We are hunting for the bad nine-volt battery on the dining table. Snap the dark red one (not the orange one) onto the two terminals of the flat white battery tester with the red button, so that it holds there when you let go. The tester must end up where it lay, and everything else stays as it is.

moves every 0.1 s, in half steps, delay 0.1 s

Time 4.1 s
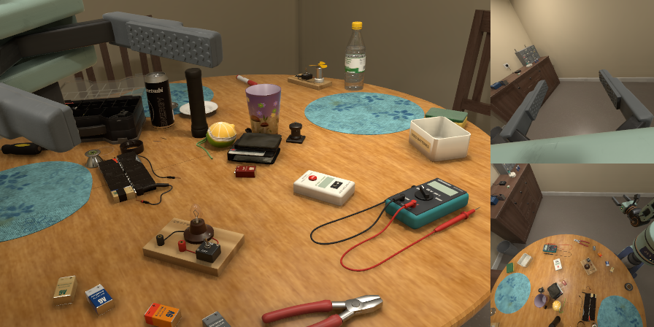C527 R490514302581507442442510419080e415419336

hold
R502502516500494503500
R503506542497486507500
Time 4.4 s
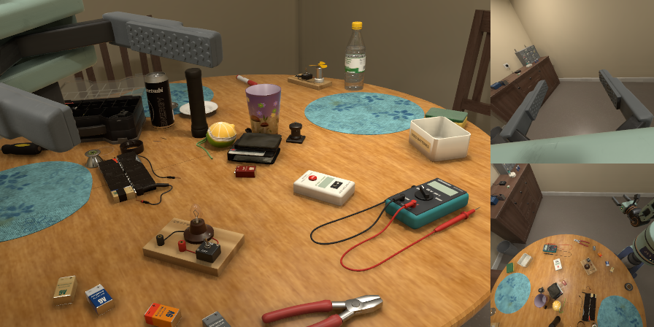C527 R490514302581507442442510419080e415419336

R507514579494476512500
R508524612490468517497
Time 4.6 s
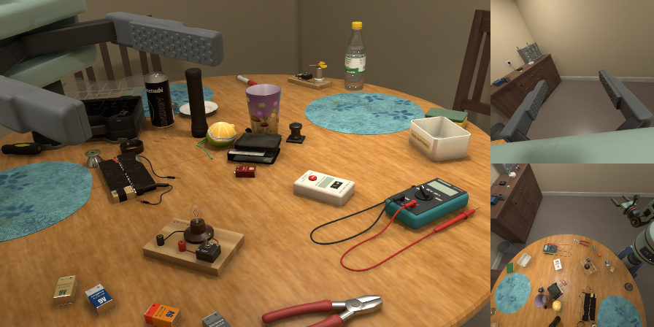C527 R490514305584508446445508417080e415419336

R512532634488462521500
R511536647486458522500
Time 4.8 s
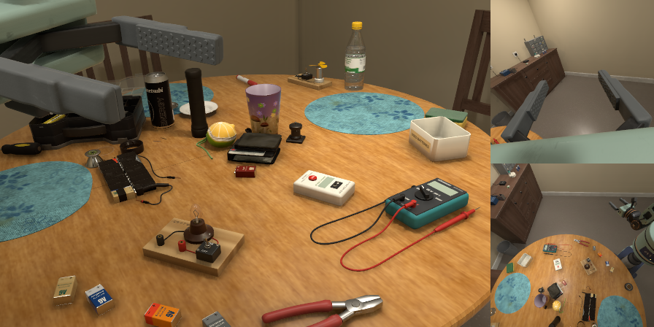C527 R491516312587510451450505413077e414419338

R509540651489456523500
R509544651489456523500
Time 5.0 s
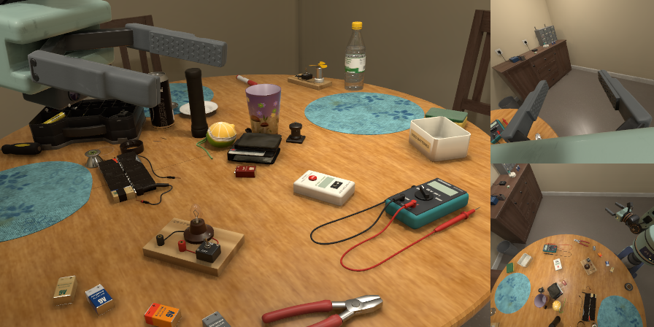C527 R492519326592515463463497407077e413419340

R508548652489458523500
R508550652488458521497
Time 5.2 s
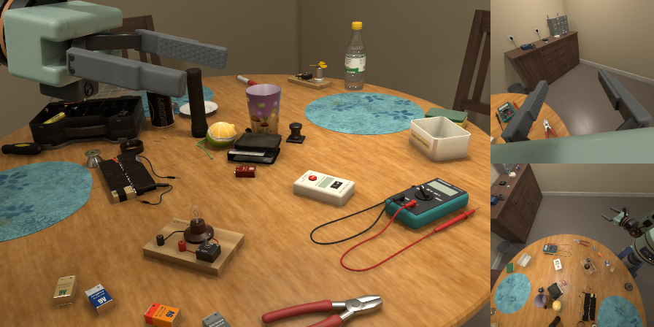C527 R493523339594520474475492403077e412420343

R505554649488458521500
R505556649489458523496
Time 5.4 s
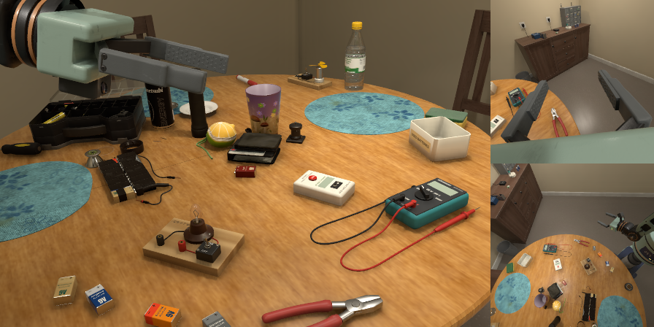C527 R494527351596525484487488402077e412422346

R504558647491460521506
R502558648491460521500e516526530
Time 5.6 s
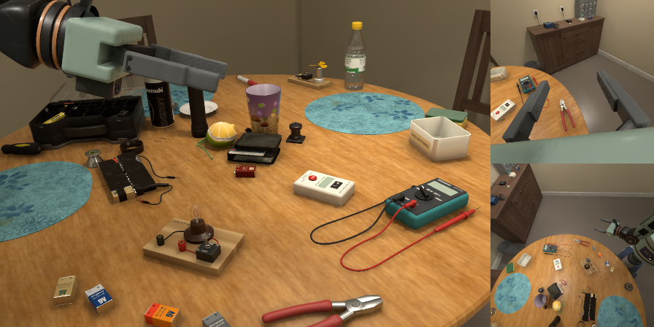C527 R494532363595530494499484401073e412424349

R501560646490460520500e522530531
R500562645490460520500
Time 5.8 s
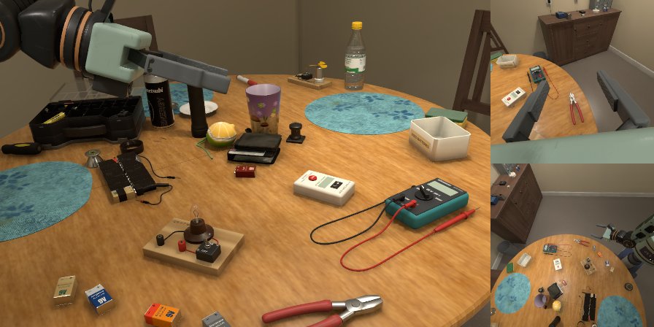C527 R495537375593536504511481402073e413426352

R501564642490460520500
R499568640489460523497
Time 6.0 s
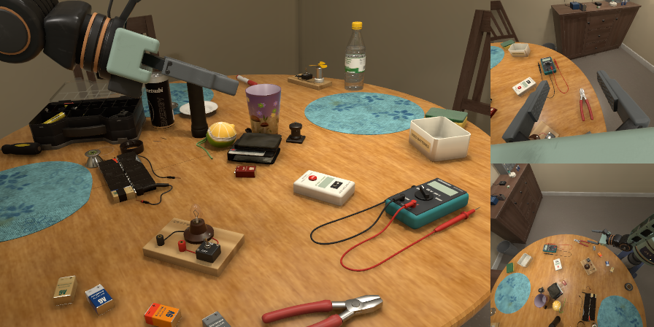C527 R495542387590541512523479405073e415428355

R498568642489458523500
R499570640489458523500
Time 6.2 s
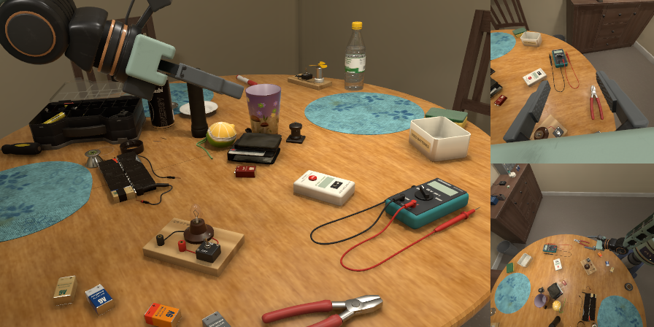C527 R495546396587545519531478408070e417432358

R498570639489458523500
R497574637489458523500
